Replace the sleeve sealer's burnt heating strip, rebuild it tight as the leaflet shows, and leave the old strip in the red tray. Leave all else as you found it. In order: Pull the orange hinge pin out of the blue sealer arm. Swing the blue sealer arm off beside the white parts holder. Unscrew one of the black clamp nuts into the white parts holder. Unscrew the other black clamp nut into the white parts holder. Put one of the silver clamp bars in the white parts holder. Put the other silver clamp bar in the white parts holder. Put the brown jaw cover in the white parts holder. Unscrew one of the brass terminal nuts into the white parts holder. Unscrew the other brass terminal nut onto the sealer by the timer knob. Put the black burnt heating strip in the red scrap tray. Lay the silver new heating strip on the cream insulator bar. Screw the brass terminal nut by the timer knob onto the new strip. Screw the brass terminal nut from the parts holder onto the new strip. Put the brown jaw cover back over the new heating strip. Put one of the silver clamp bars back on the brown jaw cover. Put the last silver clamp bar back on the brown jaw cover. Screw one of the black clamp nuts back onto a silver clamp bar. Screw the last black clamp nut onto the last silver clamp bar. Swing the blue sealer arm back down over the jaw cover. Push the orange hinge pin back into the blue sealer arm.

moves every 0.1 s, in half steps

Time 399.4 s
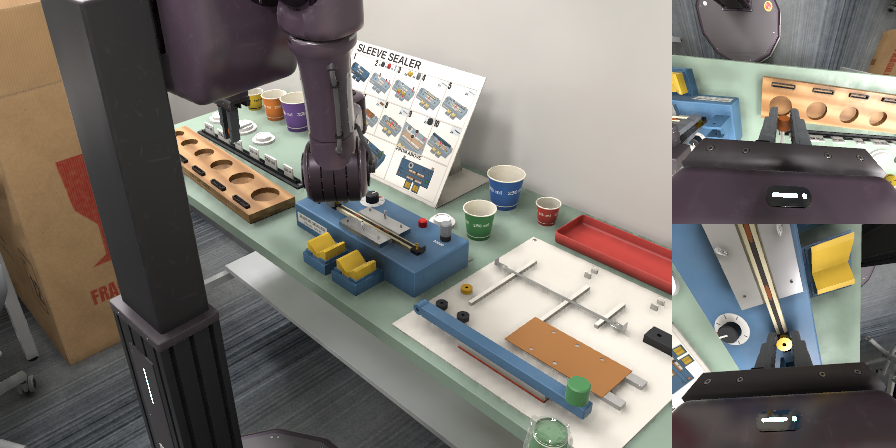C531 R491678560500600500416500446021e495614471 L437650586500600500436500577017e373547604

R504498501502424499500
R502498501500424500500
R502498501500424500500
R502498501502426499500
R502500499502438499500
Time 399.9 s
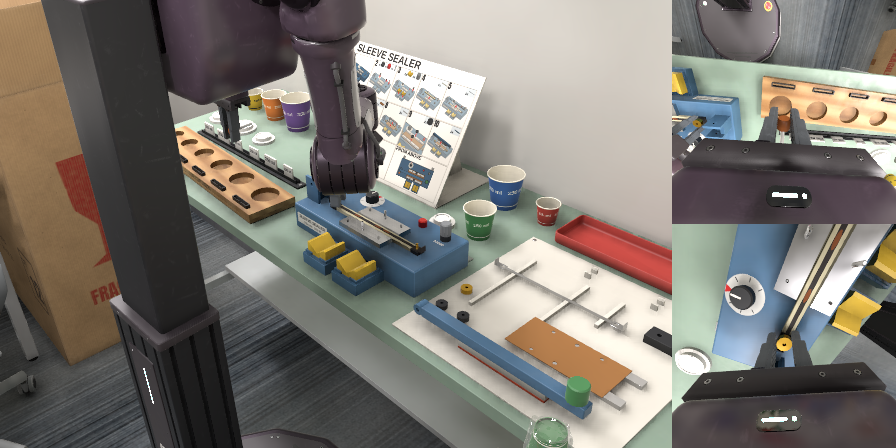C531 R492678561500600500471500404021e498613475 L437650586500600500436500577017e373547604

R502500499500452500500
R502500499500472500500
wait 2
R501500498500500500514
R501500498500500500508
hold
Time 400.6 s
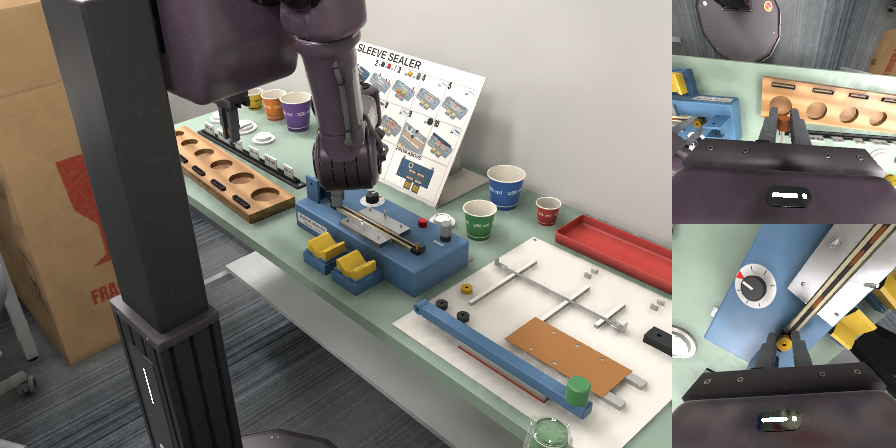C531 R492678561500600500488500401021e499612477 L436650586500600500436500577017e373547604

hold
hold
hold
R499498496
hold
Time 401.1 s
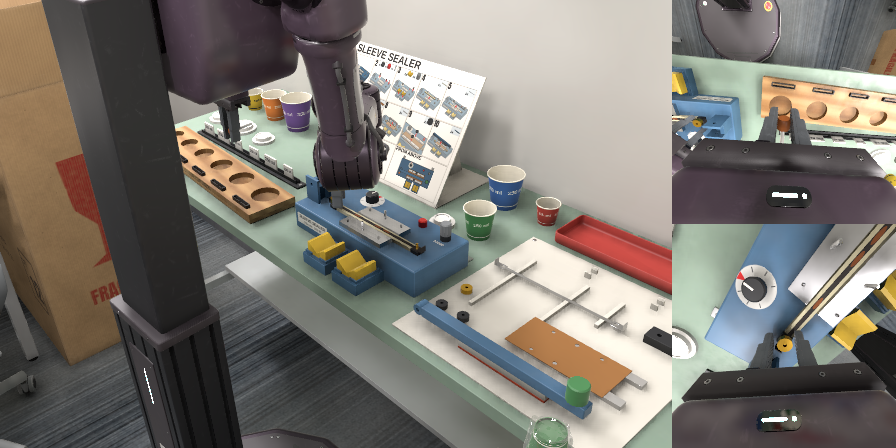C531 R492678561500600500488500401029e499612477 L437650586500600500436500577017e373547604

hold
hold
R499498496502524499500
R499498496502550499500
R498498494500572500500
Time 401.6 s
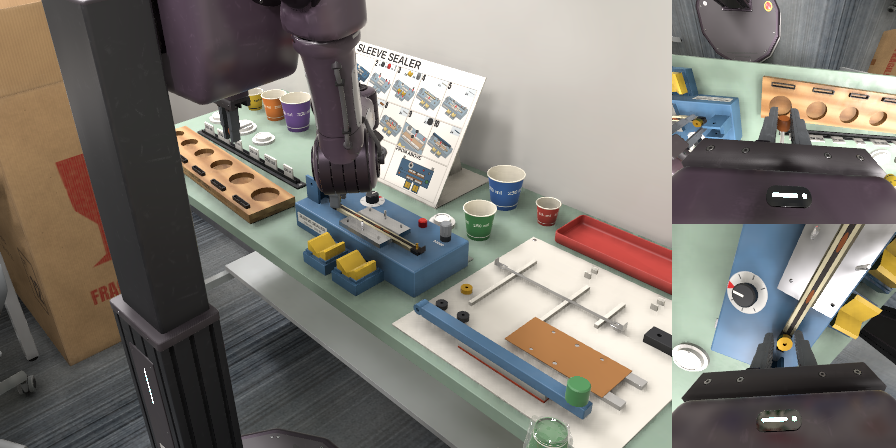C531 R492678561500600500463500407029e498613475 L437650586500600500436500577017e373547604

R500498492500586500500
R498498492500592500500
R496498495500592500500
R497500497500592500500
R497500497501590498500
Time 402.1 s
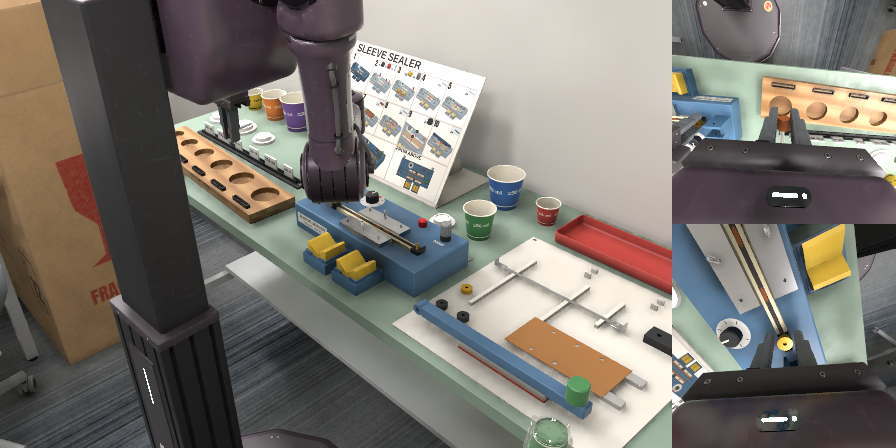C531 R491678560500600500405500470029e494614471 L437650586500600500436500577017e373547604

R496500495501576498500
R497500497500558500500
R497498497500532500500
R499498498
hold
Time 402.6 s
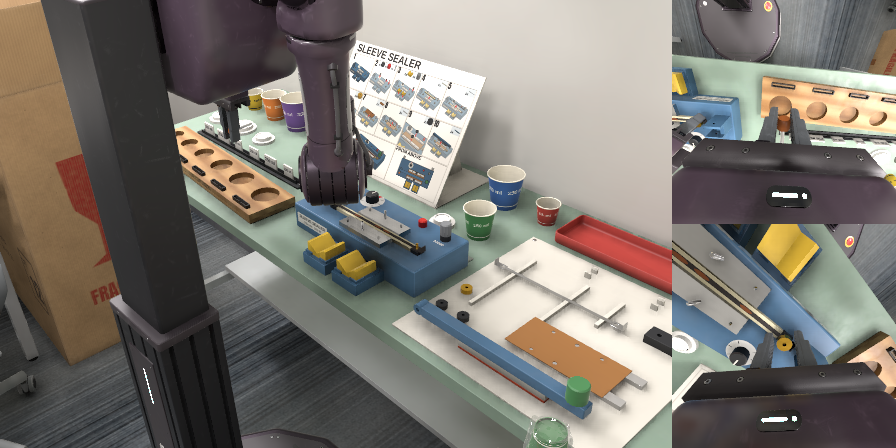C531 R491678559501600500400501506029e493614469 L437650586500600500436500577017e373547604

hold
R499498498500500500471
hold
hold
hold
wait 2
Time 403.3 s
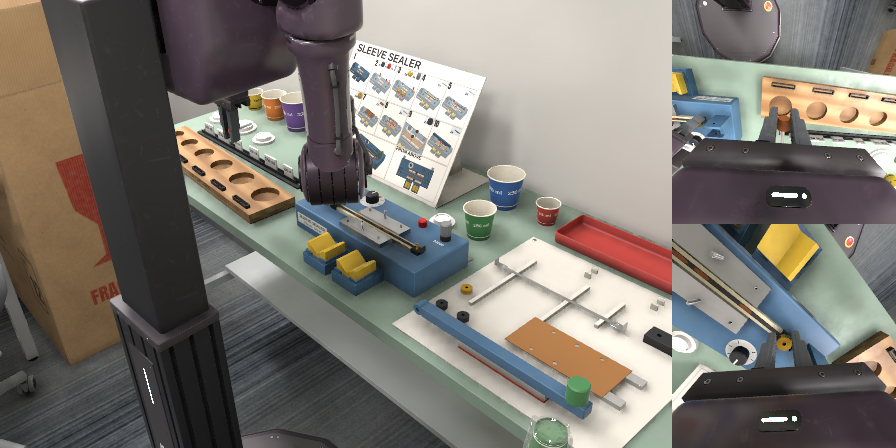C531 R491678560501600499400501506021e493614470 L437650586500600500436500577017e373547604

hold
hold
R501500498500480500500
R501500498500460500500
R503500497501442502500
R503500497501430502500
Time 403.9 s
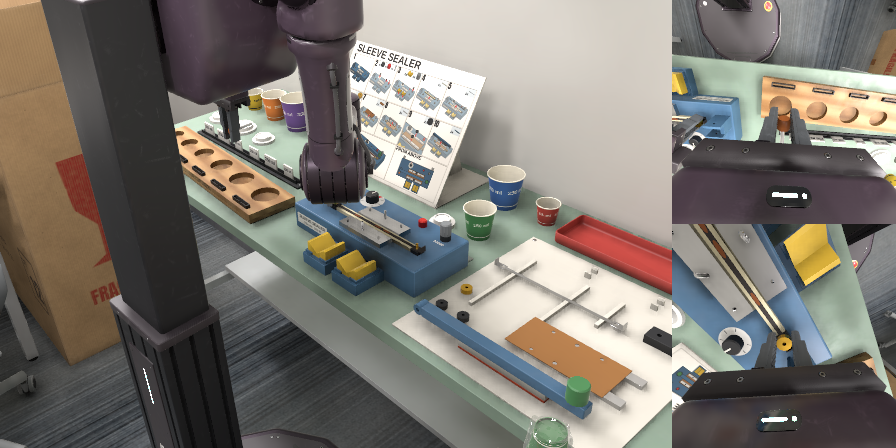C531 R491678560500600500404500472021e494614470 L437650586500600500436500577017e373547604

R504500499500426500500
R504500499500426500500
R504500499502426499500
R504498501502424499500
R504498501500424500500
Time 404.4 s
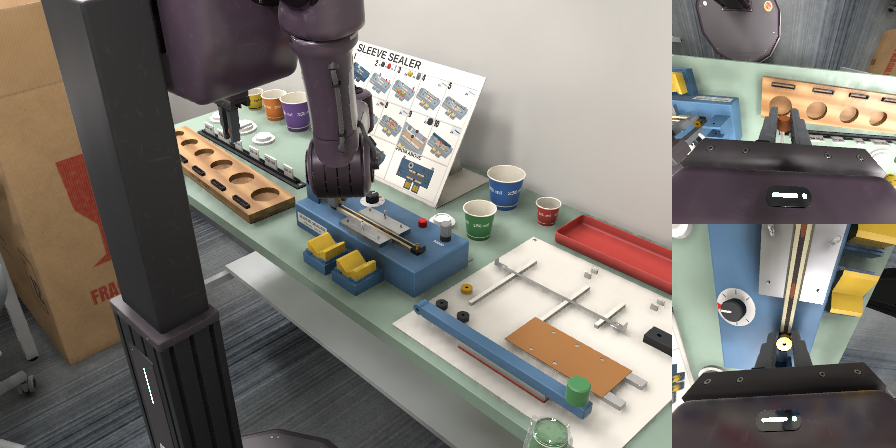C531 R492678560500600500447500415021e496613473 L437650586500600500436500577017e373547604

R504500501499428498500
R502498501500438500500e520492525
R502498499500452500500
R502498499502474499500
R502498499502492499500
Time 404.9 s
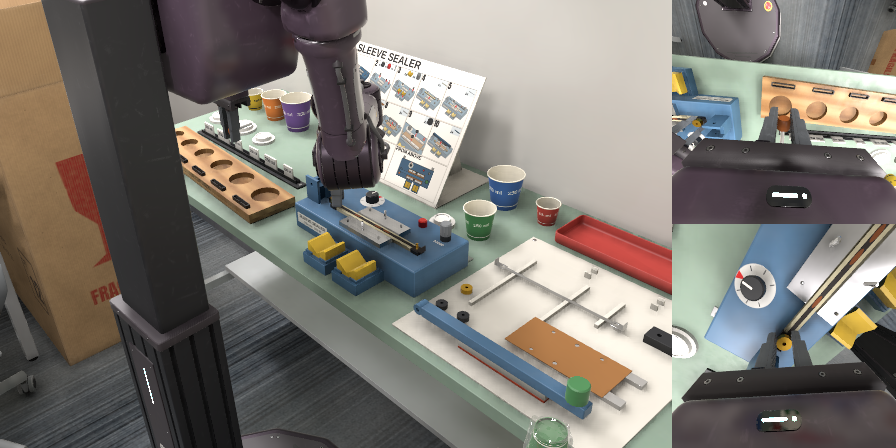C531 R492678561500600500488500401021e499612477 L437650586500600500436500577017e373547604

hold
hold
R501498498499502498515
R501498498500502500508
hold
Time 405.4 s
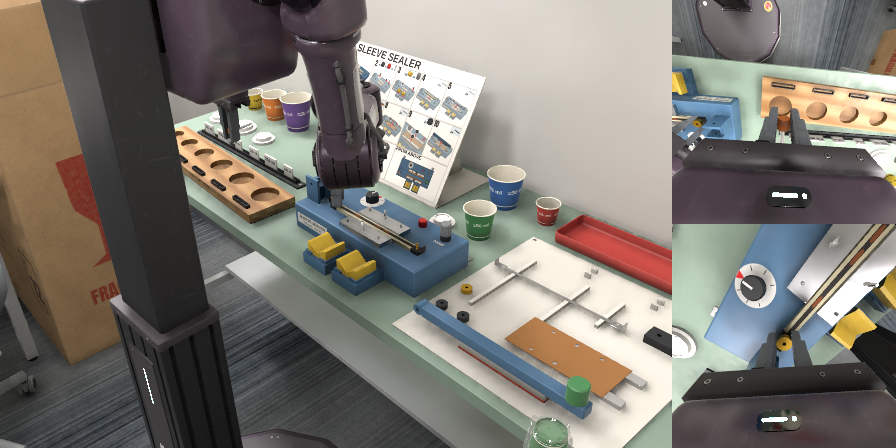C531 R492678561500600500487500401027e499612478 L436650586500600500436500577017e373547604

R501498498502500499500
R499500498
hold
hold
hold
hold
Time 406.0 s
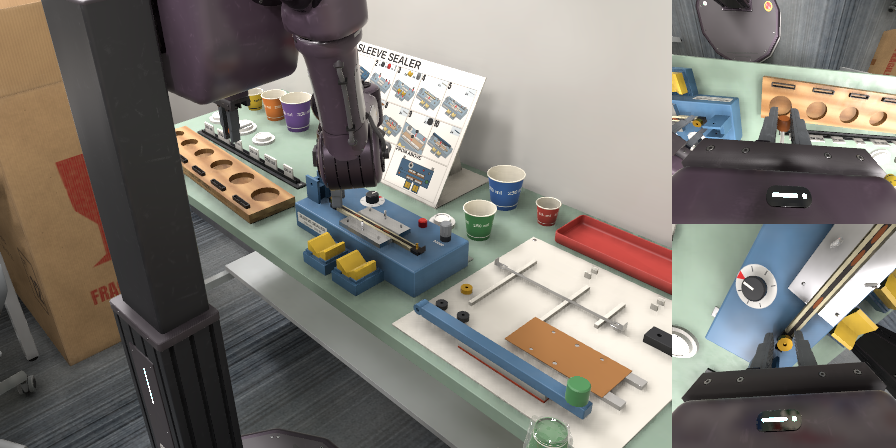C531 R492678561500600500487500401029e500612477 L437650586500600500436500577017e373547604

R499498496500524500500
R500498494500550500500
R498498494500572500500
R498498494500586500500
R496498495500592500500
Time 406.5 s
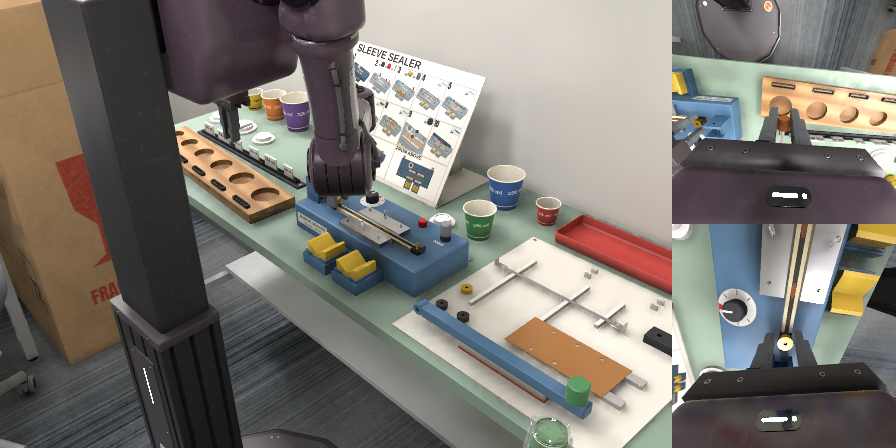C531 R492677560500600500433500426029e497613474 L437650586500600500436500577017e373547604

R496500495500592500500
R496500495501592498500
R496500495501590498500
R496498495500576500500
R495498497500558500500
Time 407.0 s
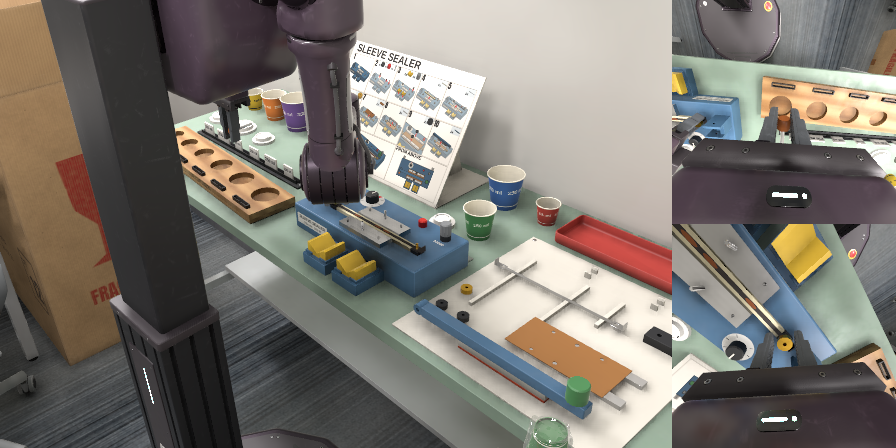C531 R491678560500600499400500497029e494614470 L437650586500600500436500577017e373547604

R498498499502532499500
hold
R501500498500500500500
hold
R499498498
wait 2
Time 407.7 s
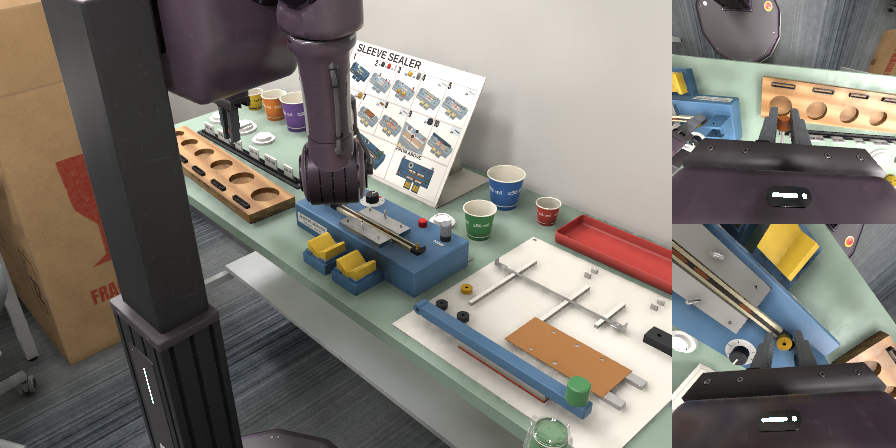C531 R491678560501600500400501505029e494614470 L437650586500600500436500577017e373547604

hold
R499498496
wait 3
R499500498500500500471
hold
R499498498
hold
hold
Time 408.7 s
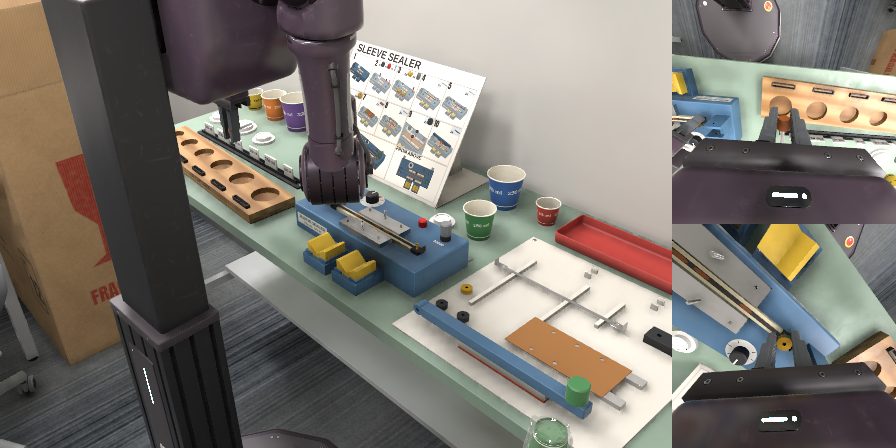C531 R491678560501600500400501506021e494614470 L437650586500600500436500577017e373547604

hold
hold
hold
R499498498500482500500
R499498498500460500500
R501498498501442502500
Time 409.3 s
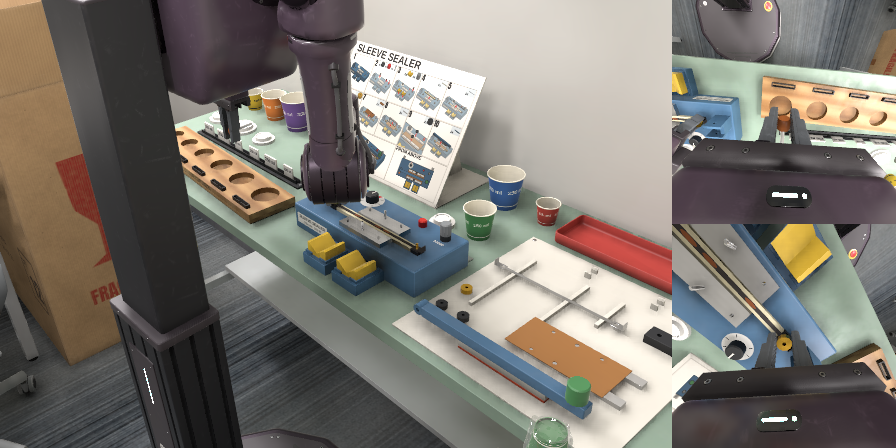C531 R491678560501600500401501485021e494614470 L437650586500600500436500577017e373547604

R502498499501430502500
R502498499500426500500
R502498501500424500500
R502498501500424500500
R502498501502426499500
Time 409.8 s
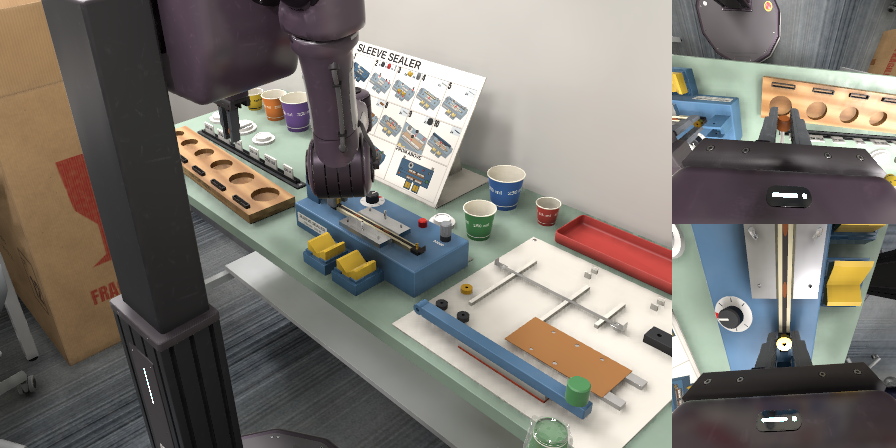C531 R492678560500600499430500429021e496613473 L437650586500600500436500577017e373547604

R502498501502426499500
R502498501500426500500
R501498502500438500500
R500498500500454500500
R500498500500474500500
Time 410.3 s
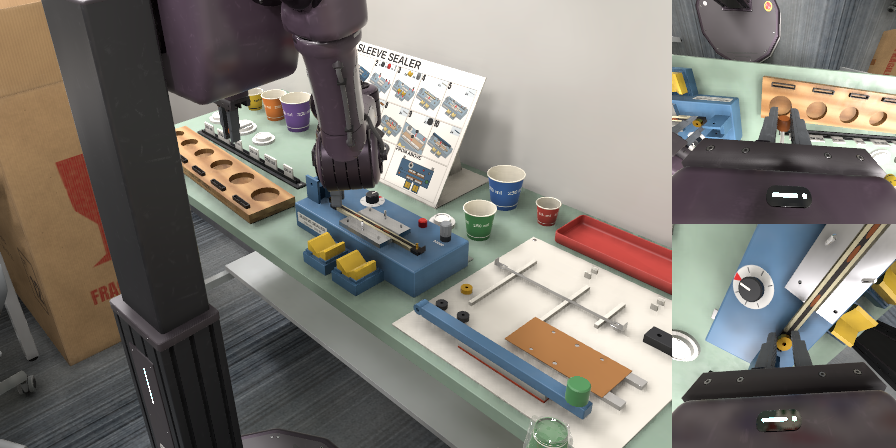C531 R492678561501600500486500401021e499612477 L437650586500600500436500577017e373547604

hold
hold
R499498498500500500514
R499498498500500500508
hold
hold
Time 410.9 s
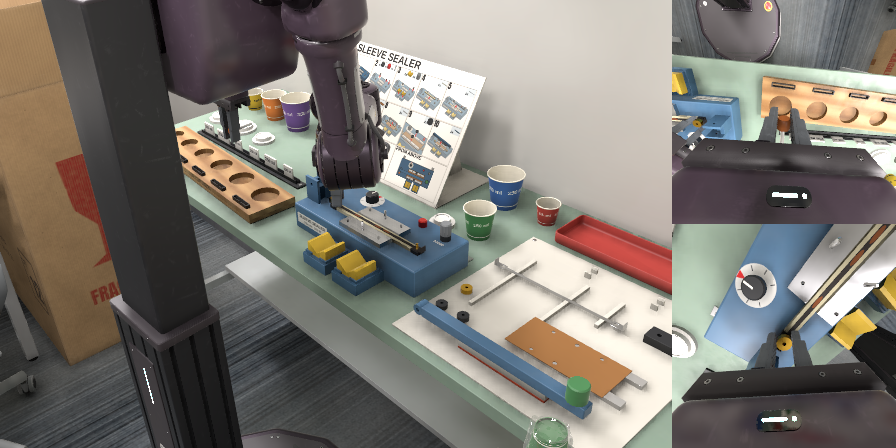C531 R492678561501600500488500401027e500612477 L437650586500600500436500577017e373547604

hold
R501500498
hold
hold
hold
R499500496502524499500
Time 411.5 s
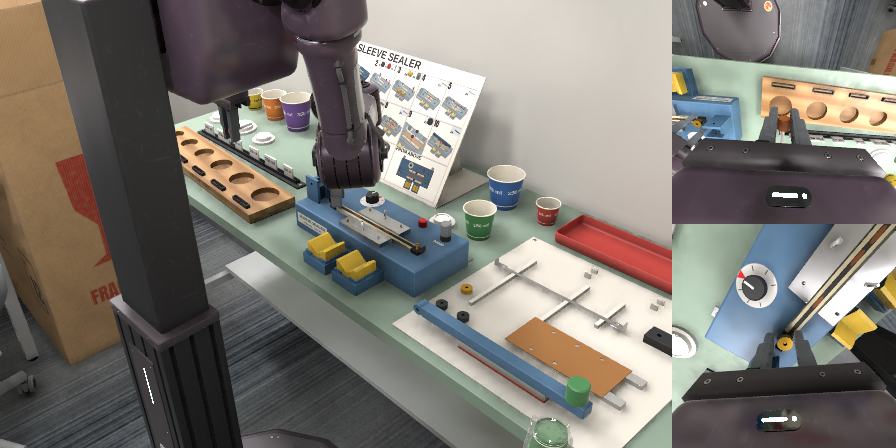C531 R492678561501600500488500401029e500612478 L437650586500600500436500577017e373547604

R498500494502552499500
R498498492500572500500
R498498492500586500500
R498498494502592499500
R498500494502592499500
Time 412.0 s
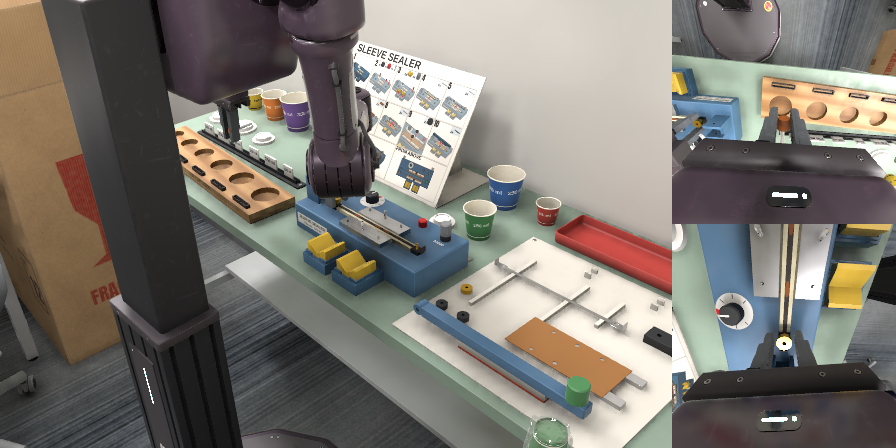C531 R491678560501600500433500426029e496613473 L437650586500600500436500577017e373547604

R497498497500592500500
R495498497500588500500
R495498497502576499500
R496500495500558500500
R499498496500532500500
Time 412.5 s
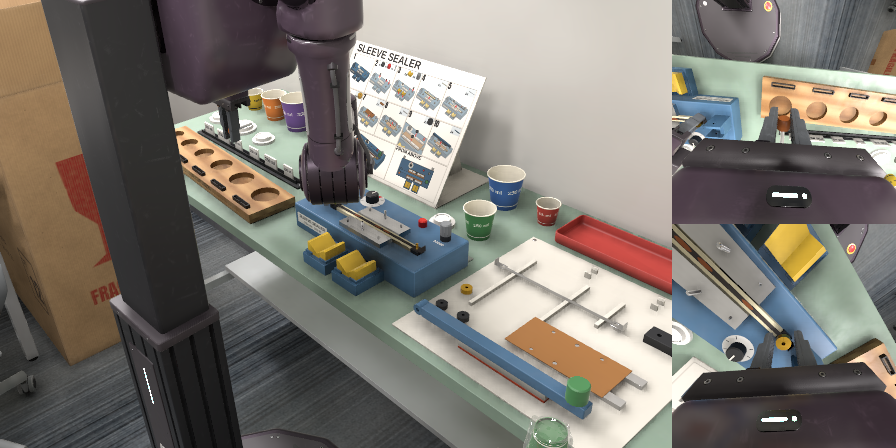C531 R491678560500600500400500497029e493614470 L437650586500600500436500577017e373547604

R499498498
hold
R501500498500500500500
R501500498500500500471
R499498498
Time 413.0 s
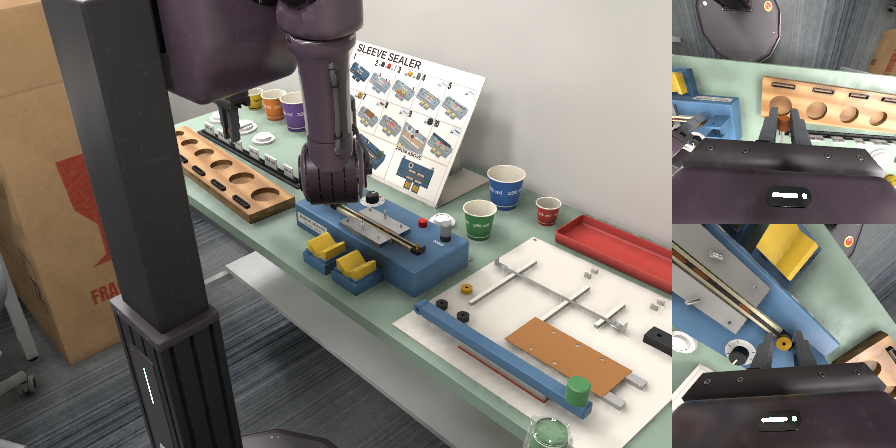C531 R491678560500600499400500506029e493614470 L437650586500600500436500577017e373547604

hold
hold
hold
hold
hold
hold
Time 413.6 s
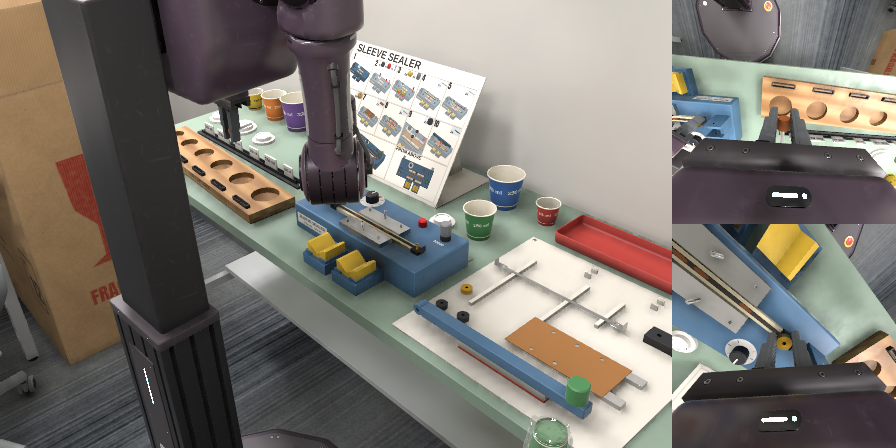C531 R491678560501600499400501506021e493614470 L437650586500600500436500577017e373547604

R499498496500480500500
R499498496500460500500
R501498496500442500500
R501498498500430500500
R501498498500424500500
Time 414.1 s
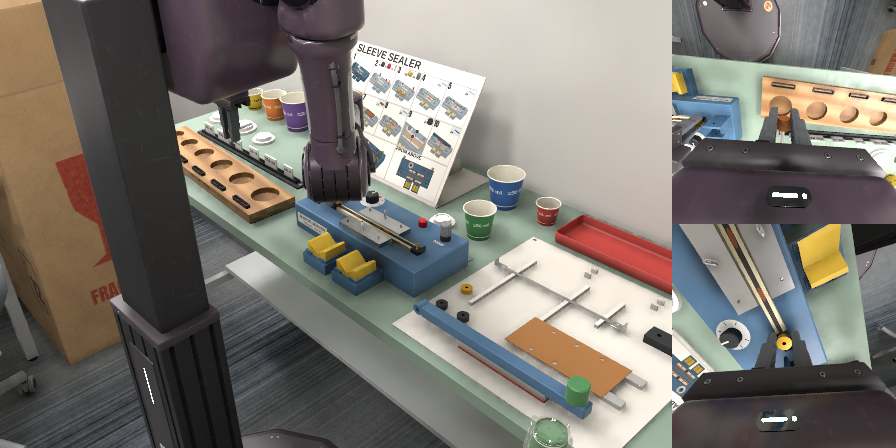C531 R491678560501600500409501459021e495614471 L437650586500600500436500577017e373547604

R501498498500424500500
R501498498500426500500
R502498499500426500500
R502498499500424500500
R502500499500428500500
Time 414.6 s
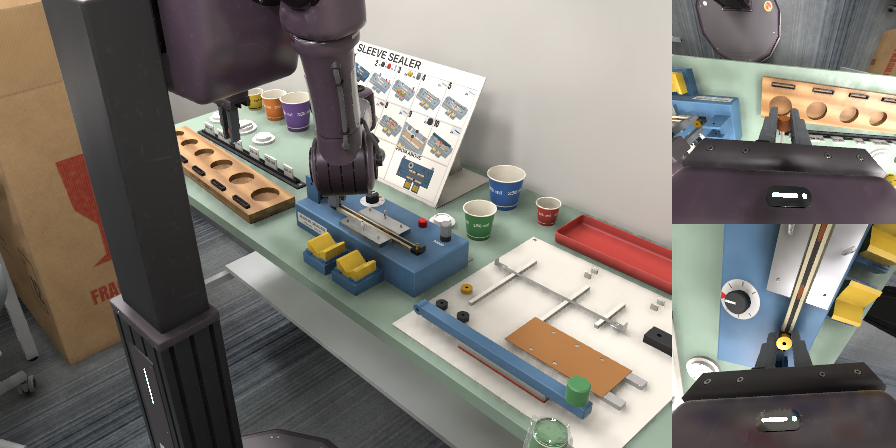C531 R492678561501600500460500409021e497613474 L437650586500600500436500577017e373547604

R500500500500438500500
R500500500500452500500
R499500498500474500500
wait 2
R501500498500500500515
R501500498500500500508
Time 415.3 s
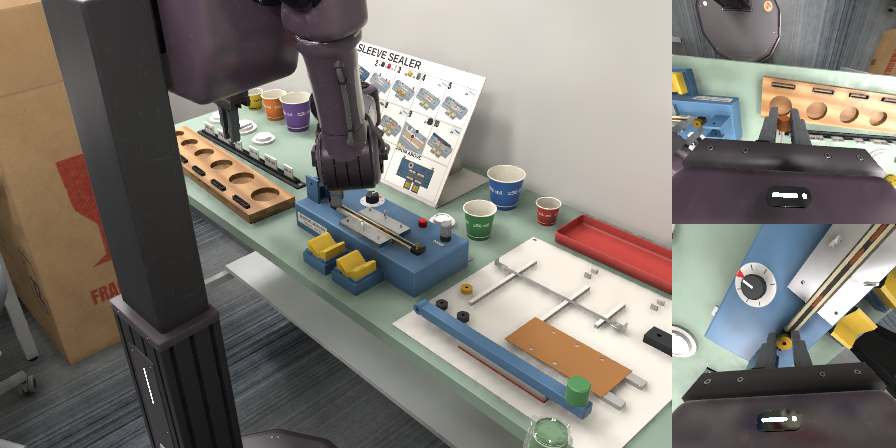C531 R492677561501600500488500401021e500612477 L437650586500600500436500577017e373547604

hold
hold
hold
hold
hold
hold
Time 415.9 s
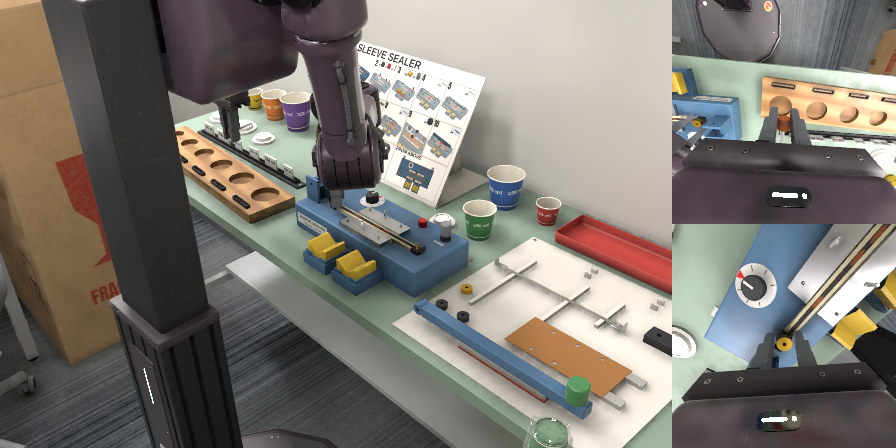C531 R492678561501600500488500401029e500612477 L437650586500600500436500577017e373547604

R499498496500524500500
R499498496500550500500
R498498494500572500500
R498500492500586500500
R498500494502592499500
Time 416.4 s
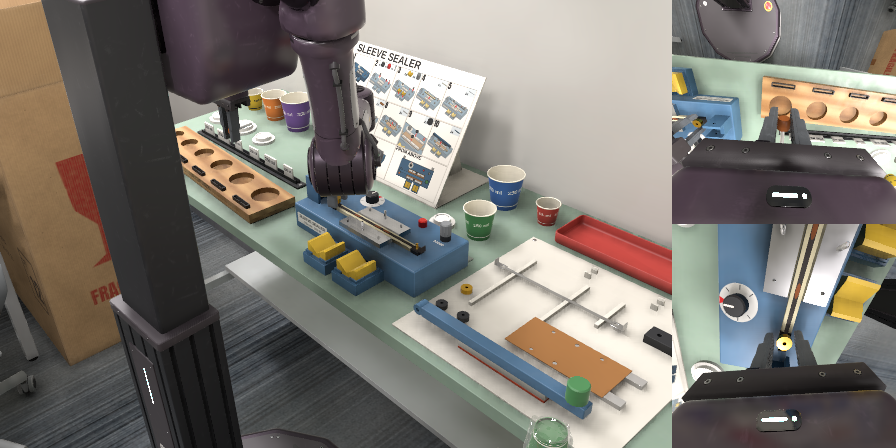C531 R491678560500600500441500420029e496613474 L437650586500600500436500577017e373547604

R496498495502594499500
R496498495500594500500
R496500495500588500500
R497500497502576499500
R497498497502558499500
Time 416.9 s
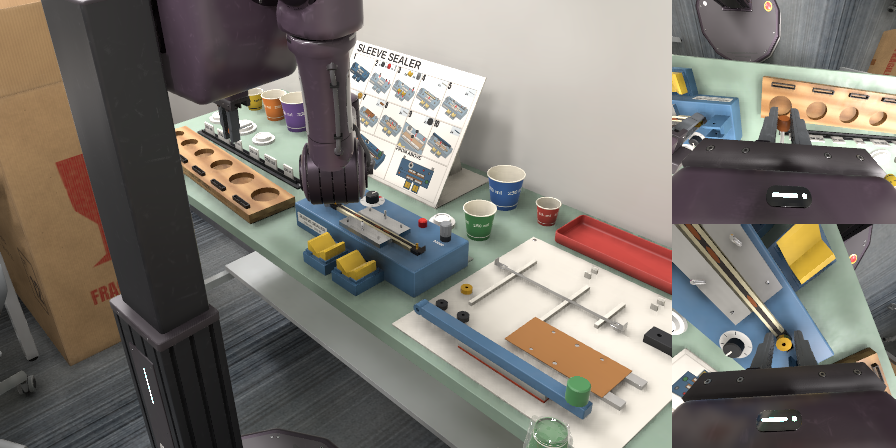C531 R491678560500600500400500491029e494614470 L437650586500600500436500577017e373547604

R499498496500532500500
hold
hold
R499498498500498500471
hold
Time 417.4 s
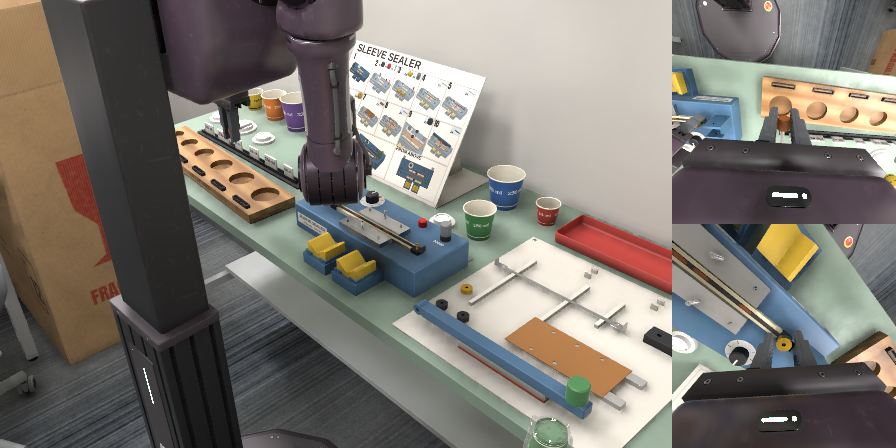C531 R491678559500600500400500505029e493614469 L437650586500600500436500577017e373547604

hold
hold
hold
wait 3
R499498498500482500500
R501498498500460500500
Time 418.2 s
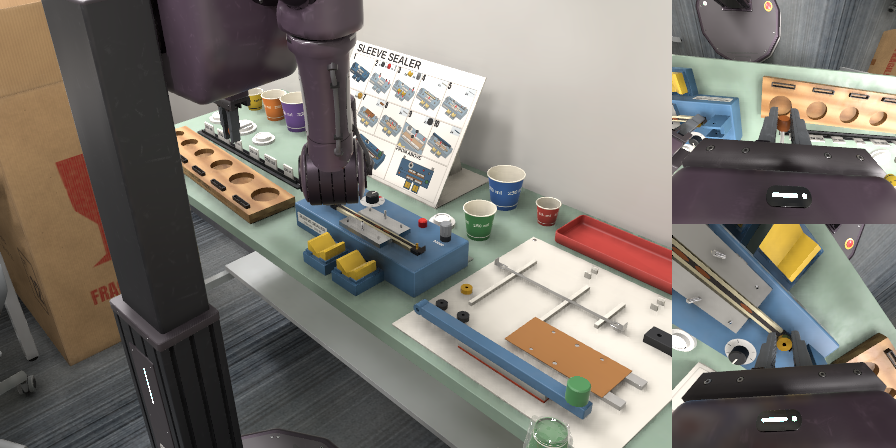C531 R491678560500600500400500500021e493614470 L437650586500600500436500577017e373547604

R502498499500442500500
R502498499500430500500
R502498499502426499500
R502496499502426499500
R502496501500426500500
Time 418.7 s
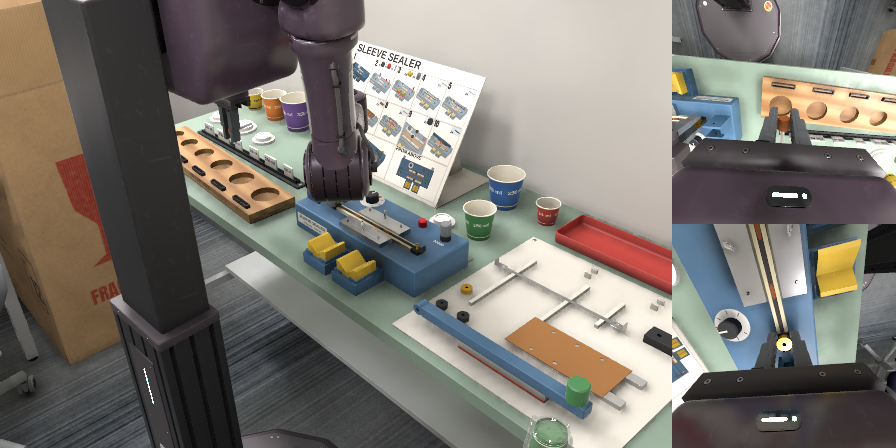C531 R492678560500600500420500440021e495613471 L437650586500600500436500577017e373547604

R502496501500424500500
R501494502500426500500
R501494502500428500500
R501494502502438501500
R500496500502452501500
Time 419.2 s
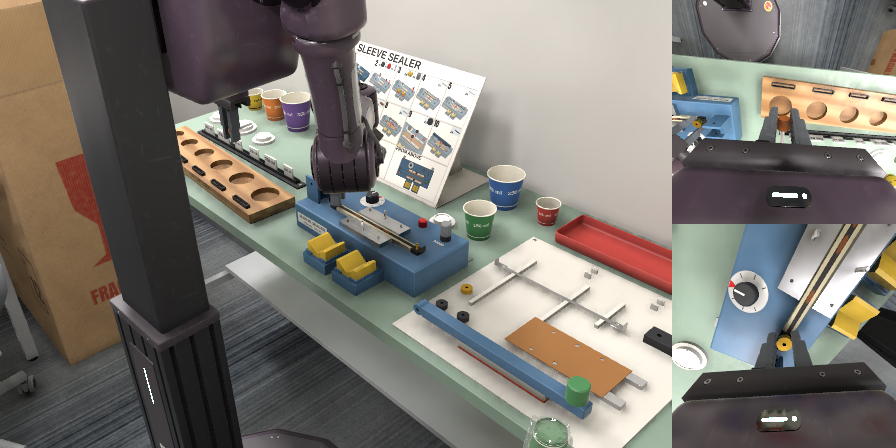C531 R492677561500600500476500403021e498613476 L437650586500600500436500577017e373547604

R500498500500474500500
hold
hold
R499498498
R499496498
R499494498
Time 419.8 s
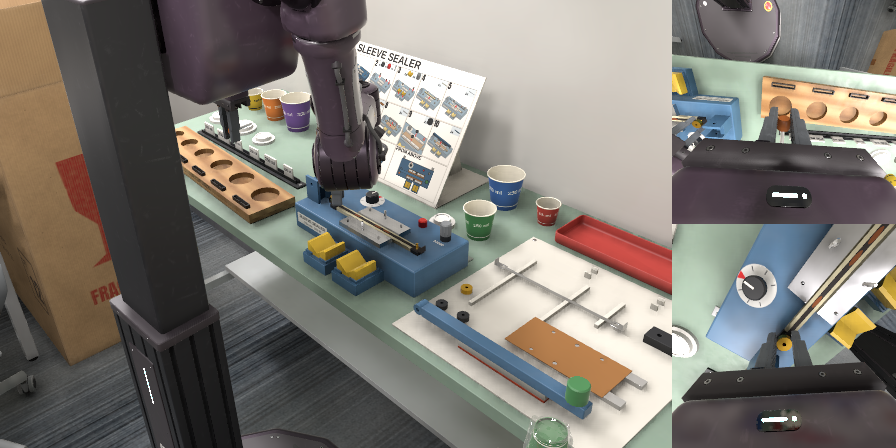C531 R492677561500600500488500401021e499612477 L437650586500600500436500577017e373547604

R499490498
R499488498
R499488498
R501490496
R501492496
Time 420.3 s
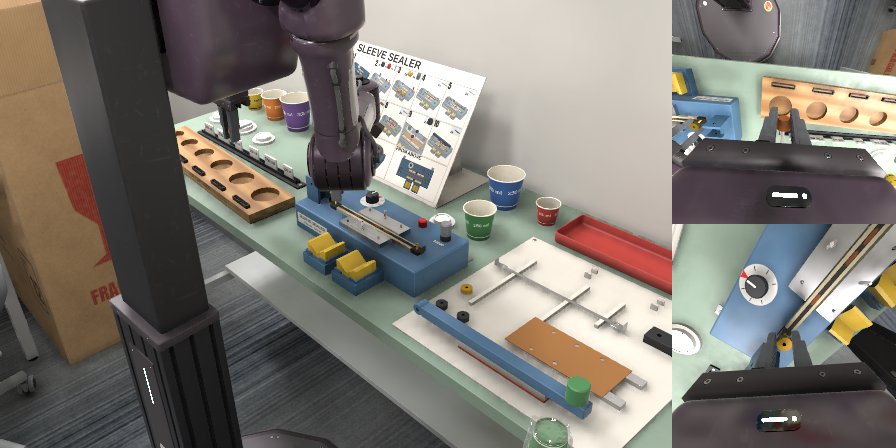C531 R492674561500600500487500401021e497612477 L436650586500600500436500577017e373547604

R499494496
hold
hold
hold
R499498498e506498513
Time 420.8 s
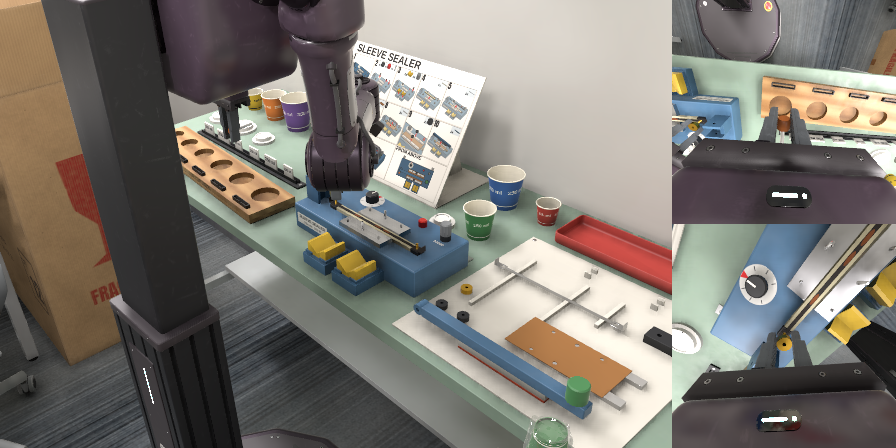C531 R492674561500600500487500401021e496612477 L437650586500600500436500577017e373547604

Re513494521
Re516492526
Re521490527
Re526488530
Re530486531
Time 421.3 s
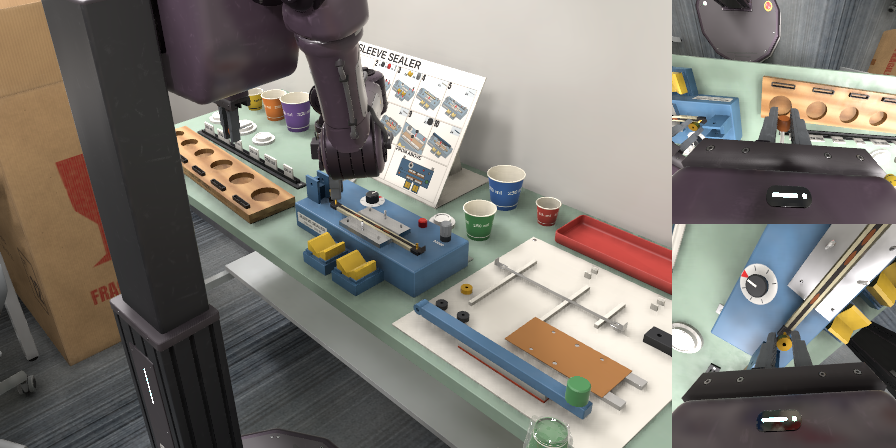C531 R492674561501600500487500401021e501610482 L437650586500600500436500577017e373547604

Re538484528
Re541484525
R503498497500504500500
R504498501500508500500
R504498501501512502500
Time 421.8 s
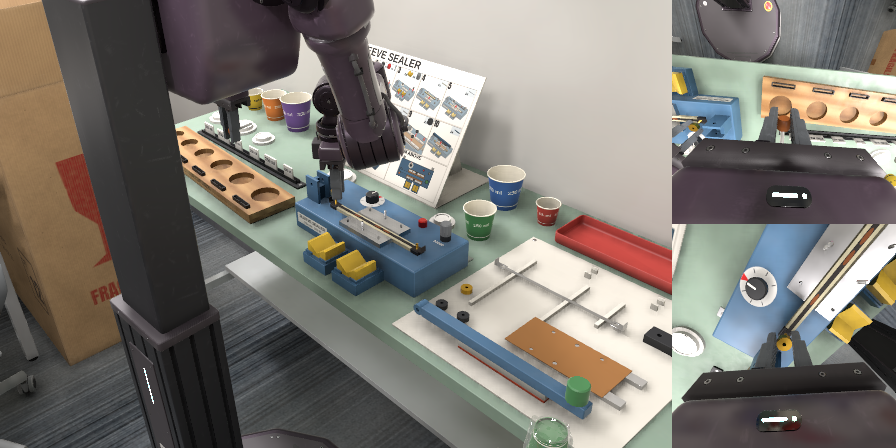C531 R492674561500600500483500401021e508608487 L437650586500600500436500577017e373547604

R507498502500516500500
R509496503500520500500
R512494507500524500500
R515496508500528500500
R514496512502534499500
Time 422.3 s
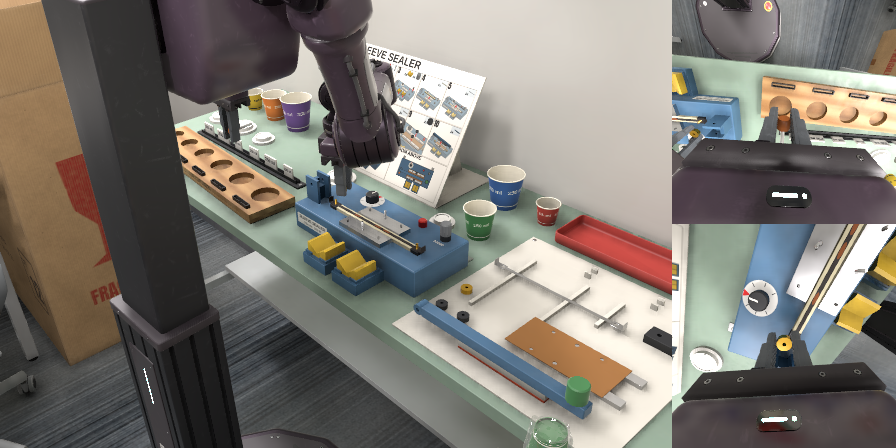C531 R495673563500600500464500407021e506608488 L437650586500600500436500577017e373547604

R513496515502536499500
R513498517500534500500
R513500521500534500500
R512500526502536499500e513488523
R509504524502534499500
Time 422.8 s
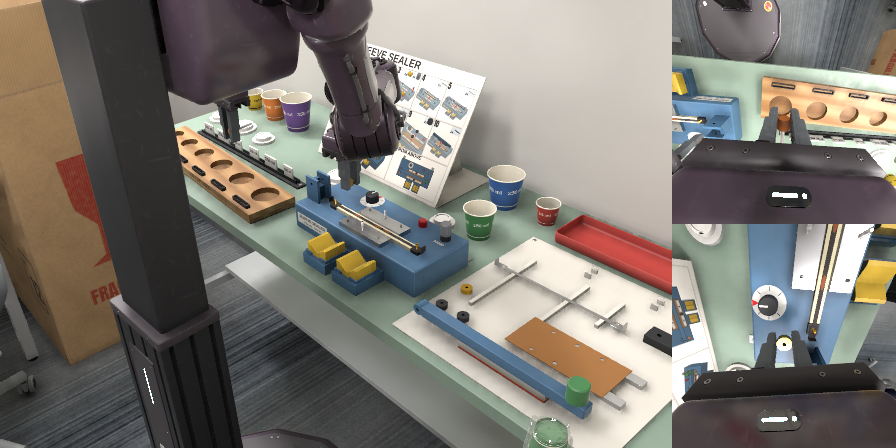C531 R499673570500600500435500424021e507606491 L436650586500600500436500577017e373547604

R509508522500530500500
R505514515500520500500e513486517
R500518506502510499500
R500518500502504499500
R499514496
